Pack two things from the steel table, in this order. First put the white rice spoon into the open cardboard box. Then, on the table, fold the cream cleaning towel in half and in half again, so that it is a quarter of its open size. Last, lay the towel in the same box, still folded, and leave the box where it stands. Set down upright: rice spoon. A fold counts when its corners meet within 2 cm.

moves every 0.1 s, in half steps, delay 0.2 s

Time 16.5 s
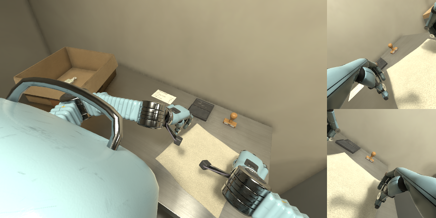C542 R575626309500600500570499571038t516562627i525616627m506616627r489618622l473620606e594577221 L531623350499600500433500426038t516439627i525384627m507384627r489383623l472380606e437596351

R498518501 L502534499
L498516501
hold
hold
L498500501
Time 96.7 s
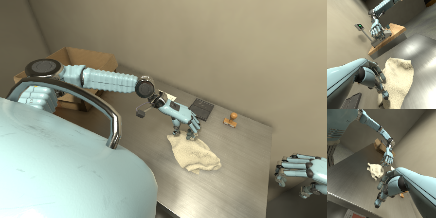C542 R606610292500600500425500566036t516563627i525616628m507616627r489617623l472619606e593574213 L529625349501600500404501527038t516438627i525384627m507384627r489383623l473380607e419574350

L485508506
L496502502
hold
hold
L501504497500508500500
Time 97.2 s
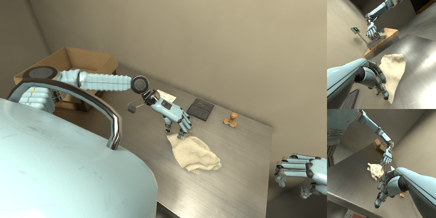C542 R606610292500600500425500566036t516563627i525616628m507616627r489617623l472619606e593574213 L524628352501600499406501533038t516438627i525384627m507384627r489383623l473380607e417577350

L503508497500518500500
L503512497499522498500
L502512495499522498500
L502510495499520498500
L503506497499516498500
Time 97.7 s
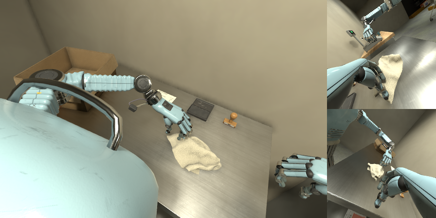C542 R606610292500600500425500566036t516563627i525616628m507616627r489617623l472619606e593574213 L525630351501600499410502543038t516438627i525384627m507384627r489383623l473380607e421580351

L501504497
hold
hold
hold
hold
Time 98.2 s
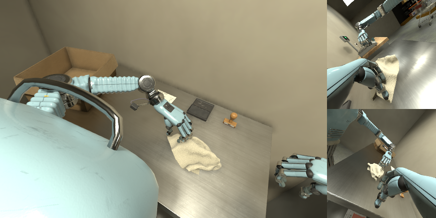C542 R606610292500600500425500566036t516563627i525616628m507616627r489617623l472619606e593574213 L525632350502600498415503553038t516438627i525384627m507384627r489383623l473380607e424584351

L500500500
L500508500503500501500
L502514499
L501514497503500501500
L500510500
hold
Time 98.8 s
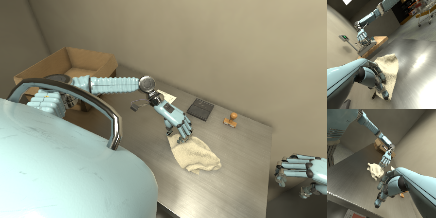C542 R606610292500600500425500566036t516563627i525616628m507616627r489617623l472619606e593574213 L525633350502600499415502553038t516438627i525384627m507384627r489383623l473380607e425584351

hold
L499502498
hold
L498502501
L500502500t500498499i500502500m500502500r500502500l500502500
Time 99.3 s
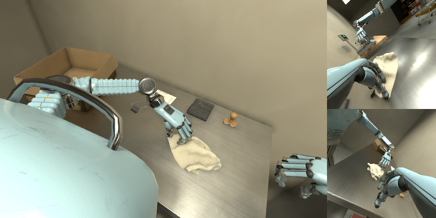C542 R606610292500600500425500566036t516563627i525616628m507616627r489617623l472619606e593574213 L525635350501600500415501553038t516438627i525384627m507384627r489383623l473380607e425585351

L501504497t500499500i500501500m500501500r500506500l500506500
L503504497t500498500i500502500m500502500r500502500l500501500
L503502497m500501500r500505500l500505500
L504498498t500498499i500502500m500502500r500502500l500502500
L505498498t500496499i500505500m500505500r500503500l500503500
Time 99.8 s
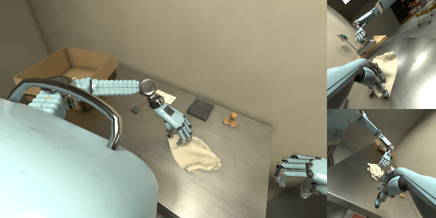C542 R606610292500600500425500566036t516563627i525616628m507616627r489617623l472619606e593574213 L526636350501600500415501553035t517436627i525386627m507385627r489387623l473384607e425585351

L505500496t500495499i500505500m500505500r500503500l500503500
L505500496t499495501i500505500m500505500r500503500
Li500501500m499500500r500504500l500504500
L503500497t500497500i500502500m500501500r500505500l500505500
L505500496t500499501i500505500m500505500r500505500l500505500
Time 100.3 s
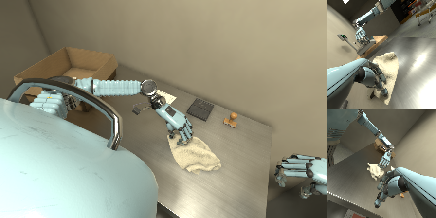C542 R606610292500600500425500566036t516563627i525616628m507616627r489617623l472619606e593574213 L527636349501600500415501553022t516430627i525392627m507391627r489392623l473389607e426585351

L505498496t500497499m500505500
L504498498i500505500m500505500r500504500l500504500
L503500497i500505500m500505500
L503500497t500496500i500505500m500505500r500505500l500505500
Lt500495500i500505500m500505500r500505500l500505500
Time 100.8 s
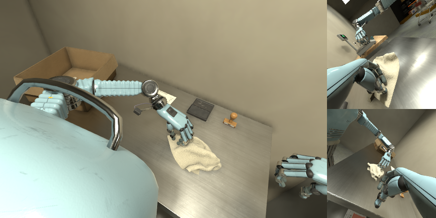C542 R606610292500600500425500566036t516563627i525616628m507616627r489617623l472619606e593574213 L528636348501600500415501553011t516425626i525398627m506397627r489399623l473396607e427585352

Lt500498500i500505500m500505500r500505500l500505500
L500500500t500499499i500505500m500505500r500505500l500505500
L500502500t500494498i500505500m500505500r500505500l500505500
L500506500t500495499i500506500m500505500r500504500l500504500
L500506500m500505500
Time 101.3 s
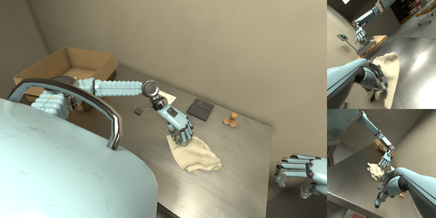C542 R606610292500600500425500566036t516563627i525616628m507616627r489617623l472619606e593574213 L529636348501600500415501553000t516422626i525406627m506405627r489407623l472404607e427586352

L500504500t500497499
hold
L497502499
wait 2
L500490500
L498480501t500502501i500491500m500491500r500490500l500491500
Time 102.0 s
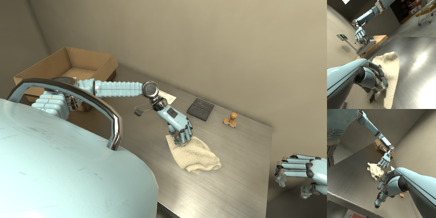C542 R606610292500600500425500566036t516563627i525616628m507616627r489617623l472619606e593574213 L529637348502600500415501553000t516419626i526410628m507409628r489410623l472407607e427586352

L493482503497500499500t500511503i500481500m500483500r500478500l500482500
L487490506497500497500t501514502i501480500m500479500l500484501
L482496510496500495500t501512500i499487499r500488500l501488500
L481498511495500493500r500495500l500492499
L482500510495500493500t500502499i499498500
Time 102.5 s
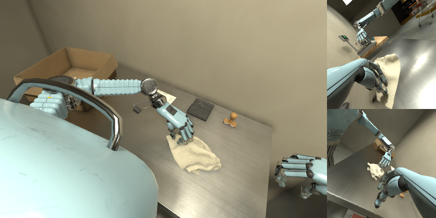C542 R606610292500600500425500566036t516563627i525616628m507616627r489617623l472619606e593574213 L528634349502600499415503553019t516428628i526392628m507393628r489391623l472391607e426585351

L486502508
L493500503499500498500
hold
hold
hold
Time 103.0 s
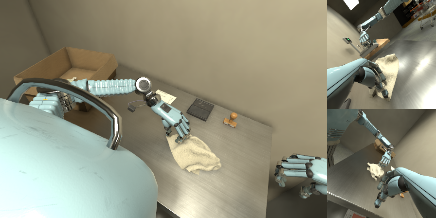C542 R606610292500600500425500566036t516563627i525616628m507616627r489617623l472619606e593574213 L524634351507600495416508553032t517435627i525387627m507386628r489386623l472383606e422588351

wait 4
L499504498
L499510498
L500514500
L500512500
hold
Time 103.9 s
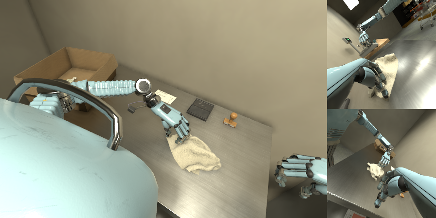C542 R606610292500600500425500566036t516563627i525616628m507616627r489617623l472619606e593574213 L524635350507600495416508553032t517435627i525387627m507386628r489386623l472383606e422588351

hold
L500502500
L500504500
Lt500501500
L499504498t499501499
Lt499498499i500503500m500503500r500502500l500502500
L502506499499500498500t500500499i500501500m500501500r500505500l500505500
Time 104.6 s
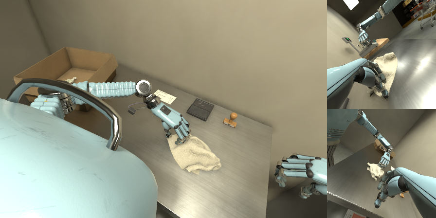C542 R606610292500600500425500566036t516563627i525616628m507616627r489617623l472619606e593574213 L524637350507600496416508553032t516435627i525387627m507386628r489386623l472383606e422589351

L504504498497500497500t500498500i500503500m500502500r500507500l500507500
L503504497t501496499i499504499m500503499r500506500l500506500
L503504497498500496500t500495499i499505499
L503504497r500502500
L505504496498502496500t500498500i500502500m500502500l500501500
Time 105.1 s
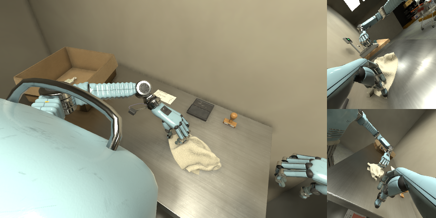C542 R606610292500600500425500566036t516563627i525616628m507616627r489617623l472619606e593574213 L525637350508600494416510553023t516430626i524391627m507390627r489393623l472391606e422590350

L505504496496502495500t500498500r500502500l500502500
L503504497496500495500i500501500
L500508496496500495500t500499500i500502500m500502500r500502500l501502500
L503508497496500495500t500497499i500506500m500506500r500506500l501506500
L503508497498500495500i500506500l500506500
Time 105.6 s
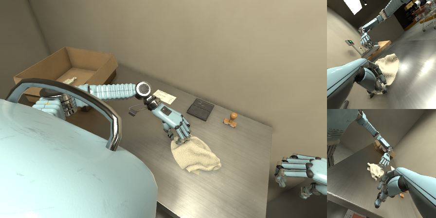C542 R606610292500600500425500566036t516563627i525616628m507616627r489617623l472619606e593574213 L526637349512599492416515553014t516424625i524394627m507392627r489396623l472393606e422592350

L501508497498500495500
Li500502500m500502500r500502500l500502500
Lt501500500m500502500r500502500
Li500502500l500501500
L500506500l500501500
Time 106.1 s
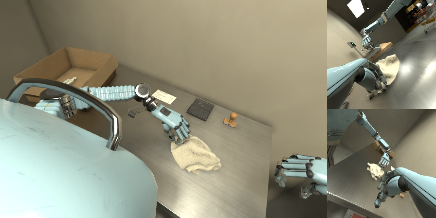C542 R606610292500600500425500566036t516563627i525616628m507616627r489617623l472619606e593574213 L527637349516598490417519552003t516419625i524400627m507399627r489402623l472400606e422595350

Lt500499500m500501500r500501500
Ll500501500
hold
hold
R486502504500502500500 L497488497502496504500
R474506509500506500500 L492472497503490507500
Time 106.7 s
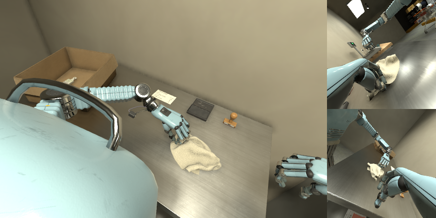C542 R606610292500600500425500566036t516563627i525616628m507616627r489617623l472619606e593574213 L527637349516598490417519552000t517418624i524402627m507400627r489403623l472401606e422595350

R464508512500508500500 L489462496504488509500
R458510514500510500500 L488462497504488509500
R455512517500510500500 L487468499503488507500
R453512516500512500500 L483474501503488507500
R452510515503512501500 L478482501502486505500
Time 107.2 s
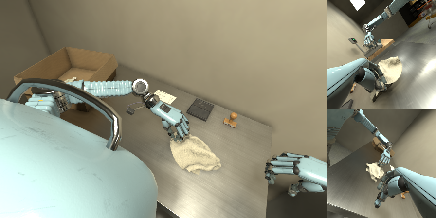C542 R599612294500600500429500570036t516563627i525616628m507616627r489617623l472619606e592573208 L525630348510599494412512546000t517418624i524402627m507400627r489404623l472401606e418587350

R452510515503512501500 L475488502503486503500
R453512516500512500500 L473492503502486504500
R452512519500510500500 L473494503501484502500
R453512516501510502500 L475494502501484502500e466472487
R453512516503512501500 L473494503500486504500
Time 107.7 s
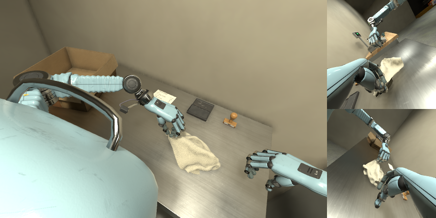C542 R586615299500600499437501578036t516563627i525616628m507616627r489617623l472619606e590570203 L519626349506600498406506534000t517418624i524402627m507400627r489404623l472401606e410580348

R453512516502512499500 L473494503500486504500
R453510516500510500500 L473494503501486502500
R453510518500510500500e500492500 L475494502501486502500
R453512518502512499500 L475494502500484504500
R454510516503510501500 L475494502500484504500
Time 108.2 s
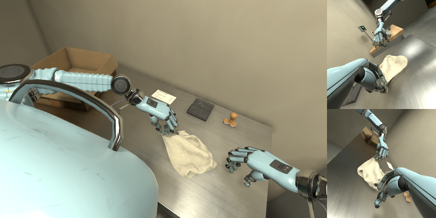C542 R573619304500600499446501584036t516563627i525616628m507616627r489617623l472619606e589568201 L511624350504600499402504520000t517418624i524402627m507400627r489404623l472401606e401573344

R460510513501508502500 L473494503502486504500
R470506511500508500500 L476494504501486502500
R479504507 L479494503499488503500
R488502503
hold
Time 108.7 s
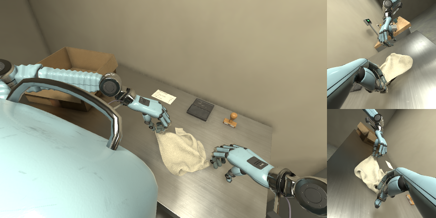C542 R562622308500600499454501589036t516563627i525616628m507616627r489617623l472619606e590568203 L504623351501600500400501505000t517418624i524402627m507400627r489404623l472401606e395568339

L500500500500500500500
hold
L499496498
L510478493500504500500
L519456488500510500500
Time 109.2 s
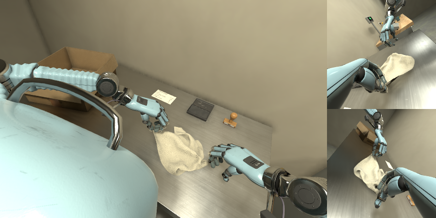C542 R561622309500600500454501589036t516563627i525616628m507616627r489617623l472619606e590568203 L503622351500600499400500502000t517418624i524402627m507400627r489404623l472401606e393567339

L526442484500512500500
L529436481500514500500
L531434480500514500500
L529432481500514500500e534480513
L522446486500512500500t500507502i501503501m500504501r500505500l500505500
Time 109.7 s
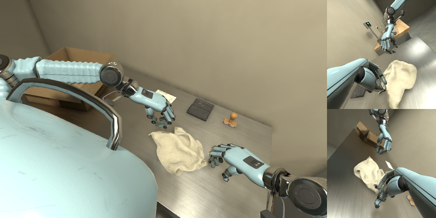C542 R561622309500600500454501589036t516563627i525616628m507616627r489617623l472619606e590568203 L508611348500600499401500511000t517418624i524402627m507400627r489404623l472401606e398565341

L511474491r500502500l500502500
L501494497i500504500m500505500
hold
Lm500502500
Lt500504501
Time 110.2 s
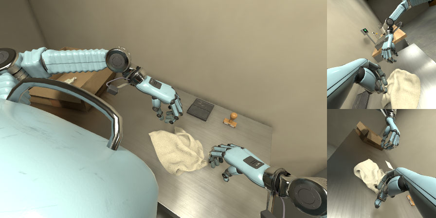C542 R561622309500600500454501589036t516563627i525616628m507616627r489617623l472619606e590568203 L513600345499600499402500519003t517424626i525405627m507405627r489406623l472403606e404562343

Lt500502500i500501500
Lt500499500i500500501
hold
hold
hold
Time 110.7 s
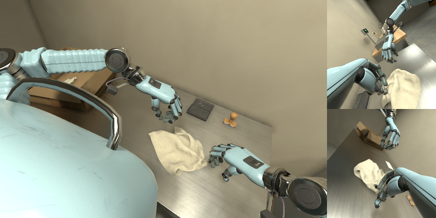C542 R561622309500600500454500589036t516563627i525616628m507616627r489617623l472619606e590568203 L512600345500600499402500519003t517426627i525407627m507406627r489406623l472403606e403562343

hold
Li500500499
Lt500503501i500501499m500501500
Lt500501500i500502499
Lt500498499i499503499m500502499
Lt500497498
R487500501500498500500t500498500i500501500m500501500r500501500l500501500 L497512503500504500500t500500499i500499500m500499500r500498500l500498500
R467500506500494500500 L493534510500510500500t499507502i501488501m500488501r500489500l500489501
R444502511503492501500t500498500 L489554516499514498500t499513503i501478501m500480501r500484501l501484502
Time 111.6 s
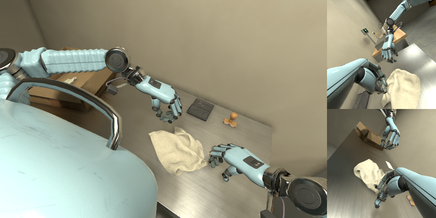C542 R561622309500600500454500589036t516563627i525616628m507616627r489617623l472620606e590568203 L512600345500600500402500519000t517424626i524409626m507408627r489406623l472403606e403562343

R426502515503490501500 L488564518500516496500t500514501i500477500m500478500r500480500l499481500
R413502516503486501500 L487566521501518497500t500511500i500485500m500485499r500487499l500487499
R410502518503486503500 L489566520499518498500t500505500r500492499l500492498
R416508517503488503500 L491564515499514498500t500500501m500498500e507532506
R425514513503488503500 L491560510500508500500t501499498
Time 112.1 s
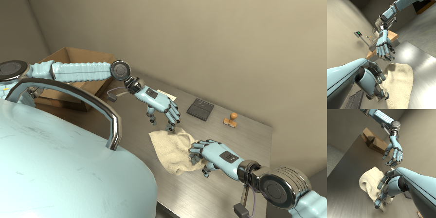C542 R542623312499600501446499584038t516562627i525617628m507617627r489618623l472620606e593573211 L510616350502600499406502534041t516440628i525383627m507383627r489383623l472380607e404571345

R439518509503490501500 L495552504502504499500
R456520509503492501500 L499546503
R472514506 L500530500
L499512498
hold
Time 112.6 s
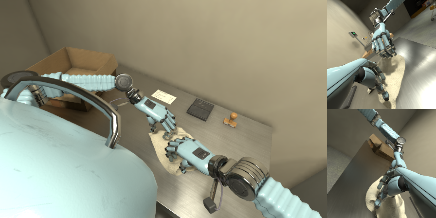C542 R526627316498600503438496578038t516562627i525617628m507617627r489618623l472620606e594580224 L509631352503600499408503539042t516441628i525382627m507382627r489381623l472378606e405580346

R499500498
hold
hold
R501510502t500498500i500501500m500501500r500501500l500501500 L500506500
R500530504 L500516500
R499542507m500501500 L500518500
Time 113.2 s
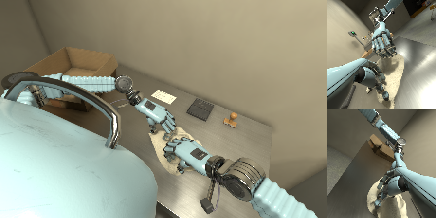C542 R525628316498600503438496579038t516562627i525617628m507617627r489618623l472620606e594582225 L509631352503600499408503539042t516441628i525382627m507382627r489381623l472378606e405580346

R499538503 L500512500
R500528500
R500516500
R500508500 L499502498
Rt500498500 L499504498
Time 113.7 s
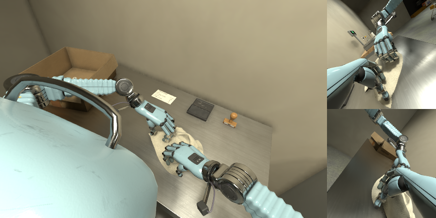C542 R525636317498600503438496578040t516561627i525617628m507618627r489619623l472621606e594587227 L509634352503600499408503539042t516441628i525382627m507382627r489381623l472378606e405582346

L500504500
hold
R500506500t500502500i500499500m500499500r500494500l501494500 L502502499i500501500r500506500l500506500
R498506501t500505500i499497500m500498500 L504504498t500497500i500503500m500501500
R497504503t500508499i499495499 L504504498t500496499i500504500m500505500r500503500l500503500
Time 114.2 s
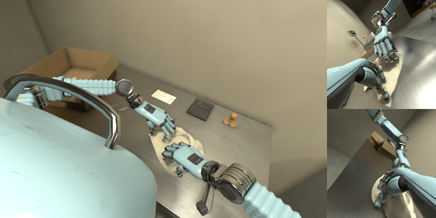C542 R525637317498600503438496578040t516561627i525617628m507618627r489619623l472621606e594587227 L509635352503600499408503539042t516441628i525382627m507382627r489381623l472378606e405582346

R497504503t500508499i499495499m500497500r500498500l500498500 L504502498t500496499
R497504503t500507499i500495500m500496500r500497500l500497500 L505500498t500496499i500504500m500505500r500502500l500502500
R497504503t501507499i500494500m500494500r500495500l500495500 L505502498t500499500i500502500m500501500r500506500l500505500
R497504503t501506499i500495500m500495500r500495500l500495500 L505502498t500496500i500504500m500502500r500506500l500506500
R497504503i500496499m500496499r500495500l500496500 L504502498t500493499i499506499m500503499r500505500l500505500
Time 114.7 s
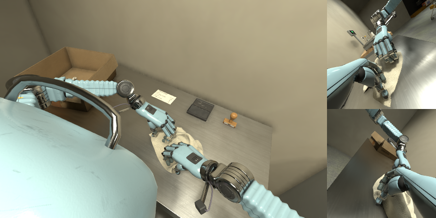C542 R524637318498600503438496578027t516570626i524611627m507614627r489612623l473614606e594588228 L510636351503600499408503539032t517435627i525387627m507387627r489386623l472384606e406583346

R497504503t500503500i500497500m500497500l500497500 L505502498t500492499
R496504502t500503501i500497500r500497500 L505504498t500492498i500506499m500504499r500504500l500504500
R496504502m500498500l500498500 L505502498t500495499m500504500
R497506503t500501500r500498500l500498500 L504502498r500503500l500503500
R497508503t500502497i500495500m500494500r500497500l500497500 L504502498t500497501i500502500m500502500r500503500l500502500
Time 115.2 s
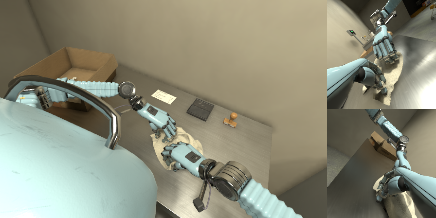C542 R523637319497600504438496578012t517578626i524605626m507607627r489605623l473608606e594589229 L511637351503600499408503539017t517427626i524394626m507391626r489394623l472391606e407584347

R495508504t500505497i500494500r500494500l500494500 L504504498i500502500m500502500l500502500
R495506504 L505504498t500496498i500506500m500506500r500506500l500506500
R497504503 L505506498
Rt500502500m500499500
R500506500r500499500l500499500 Lt500498499i499502500m500502500r500502500l501502500
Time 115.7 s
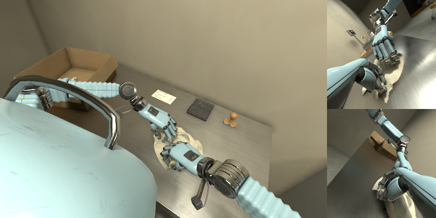C542 R522637320498600503438496578002t517582624i524598626m507601627r489599623l473602606e593590231 L512637350503600499408503539006t517421626i525400626m507396626r489399623l472396606e408584347

Rt500502500i500499500 Lr500502500
Rm500499500 Li500502500
R500506500 Ll500501500
L498504501
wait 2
R503486503 L501484502499500503500
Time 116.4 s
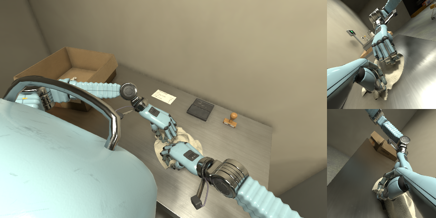C542 R522637320498600503438496578000t517582625i524598626m507601627r489597623l473600606e593590231 L513637350503600499408503539000t517418624i525403626m507400626r489404623l473401606e408584347

R508464508498500501500 L502464505
R510448509497500499500 L505448507501498502500m500501500
R510446509 L504446505
R510446509 L505446507501498502500
R511446510497498499500 L506446508
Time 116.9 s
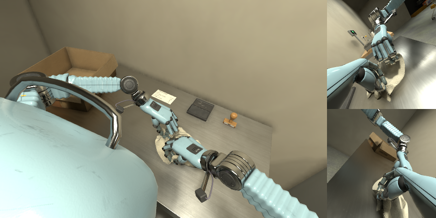C542 R524629322498600502438497578000t517583625i524598626m507600627r489597623l473600606e594586232 L514629351501600500408501538000t517418624i525403626m507400626r489404623l473402606e409581347

R514444511 L508444508499496503500
R516442512 L510444509
R522444515499498498500 L514444511500496500500e517470504
R528444518 L519444514500496500500
R534444522 L524444516501496502500
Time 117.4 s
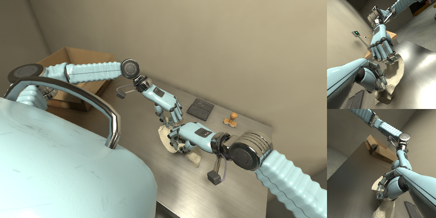C542 R528614325499600501437499578000t517582625i524598626m507600627r489597623l473600606e594579234 L516614353500600499407500536000t517418624i525403626m507400626r489404623l473402606e411575348

R543444527500498500500 L530444518501496502500
R548446529 L534446522502494499500
R551446532499498498500 L537448525502494499500
R551448532499498498500 L538448523500494500500
R551448532500498500500 L538448523500494500500
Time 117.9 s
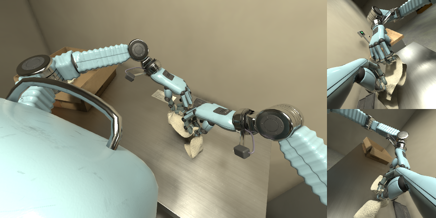C542 R539599332499600500436500576000t517582625i524598626m507600627r489597623l473600606e593575239 L523599359499600500405499532000t517418624i525403626m507400626r489404623l473402606e420568350

R553448531500498500500e490480533 L539448524502494499500
R551448532e487474536 L539446524502494499500e550470500
R551448532501498497500e486474537 L538448523500494500500e552468495
R552448534502498499500 L538446523502494499500e556472493
R554448533500498500500 L539448524502494499500e559474490
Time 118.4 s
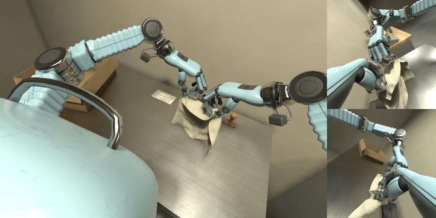C542 R553585341499600499434500575000t517582625i524598626m507600627r489597623l473600606e590570247 L534585365499600499404499527000t517418624i525403626m507400626r489404623l473402606e434562350

R551446532499498498500 L538448523502494499500e562468486
R549450531501498497500 L537450521502494499500e564466481
R546454530 L534454522
R539462524499500498500 L527462517500496500500
R527472517 L519472509500496500500
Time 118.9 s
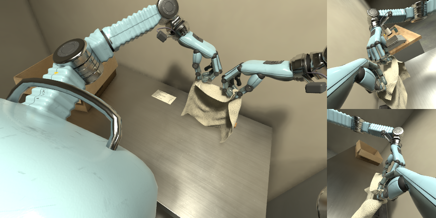C542 R567571350499600500431499573000t517582625i524598626m507600627r489597623l473600606e583562261 L545571372499600499402499522000t517418624i525403626m507400626r489404623l473402606e451554347

R512486508501500497500 L509484505
hold
R500500500
hold
hold
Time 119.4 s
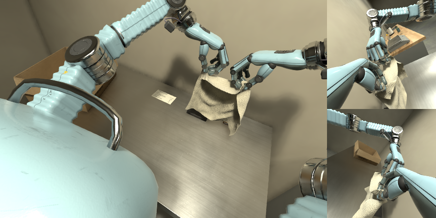C542 R572566353499600500431500572000t517582625i524598626m507600627r489597623l473600606e576555269 L548566374499600499402499520000t517418624i525403626m507400626r489404623l473402606e461550342

hold
hold
hold
hold
hold
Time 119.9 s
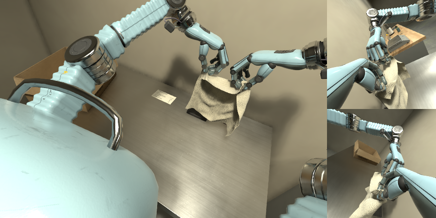C542 R572566353500600500431500573000t517582625i524598626m507600627r489597623l473600606e576555269 L548566374499600499402499520000t517418624i525403626m507400626r489404623l473402606e461550342

hold
hold
hold
hold
hold
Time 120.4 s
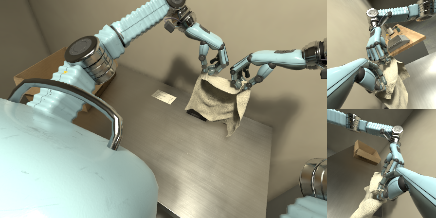C542 R572566353500600500431500573000t517582625i524598626m507600627r489597623l473600606e576555269 L548566374499600499402499520000t517418624i525403626m507400626r489404623l473402606e461550342

hold
hold
hold
hold
hold
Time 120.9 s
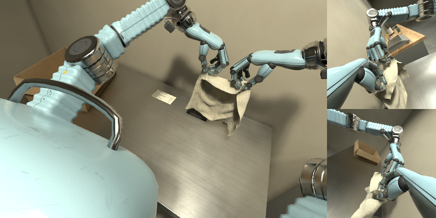C542 R572566353500600500431500573000t517582625i524598626m507600627r489597623l473600606e576555269 L548566374499600499402499520000t517418624i525403626m507400626r489404623l473402606e461550342

hold
hold
hold
hold
hold
